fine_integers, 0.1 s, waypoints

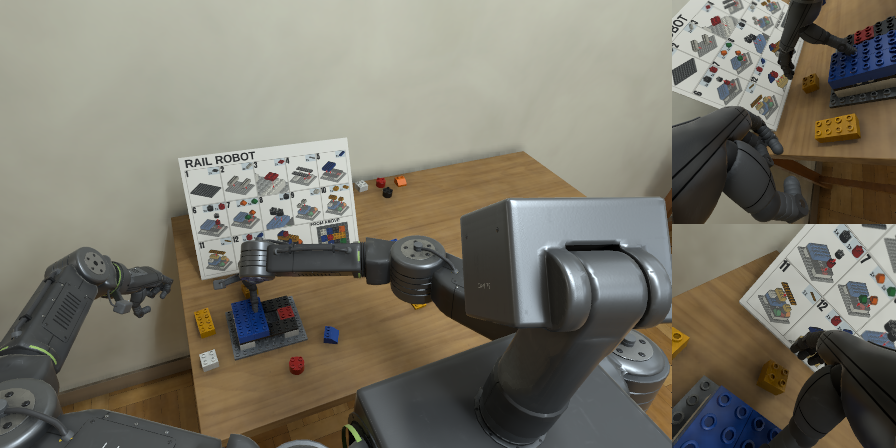R 593 169 50, -2 0 -100, 100 -3 -2, 81, tips 13 -23 96, 17 100 97, 4 101 99, -11 101 95, -24 98 78. L 572 364 100, 0 0 -100, -64 77 0, 16, tips 14 -20 91, 14 -59 92, 5 -37 63, -8 -34 55, -18 -33 50. Base. Camera -58 247 789, 70 -31 -64, -37 -93 4
59294,16931,4987,-22392,-21758,217,8060,1294,-2344,9616,1744,10004,9743,376,10109,9898,-1067,10138,9529,-2371,9765,7823,57246,36372,9985,10701,-29533,15,1569,1438,-1960,9057,1394,-5923,9157,528,-3655,6254,-842,-3385,5545,-1815,-3286,5027,0,0,0

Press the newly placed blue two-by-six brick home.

59415,17000,4775,-22552,-21887,-16,8060,1267,-2231,9719,1836,10050,9787,379,10112,9892,-1060,10085,9595,-2366,9786,7818,57314,36370,9951,10902,-29428,12,1566,1437,-1931,9121,1404,-5852,9150,528,-3652,6283,-857,-3383,5503,-1744,-3292,5025,-4,22,-4
